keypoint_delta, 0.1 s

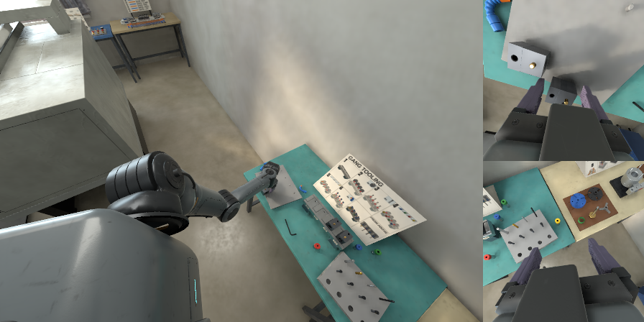R 431 695 -267, 62 79 4, 20 -11 -97, 94. L 162 938 447, 0 100 0, 62 0 -79, 73. Base. Head 76 56. Camera 1857, 0 83 56, 100 0 0

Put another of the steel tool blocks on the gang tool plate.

R500500500 L500505500500501500500501500 B500500500
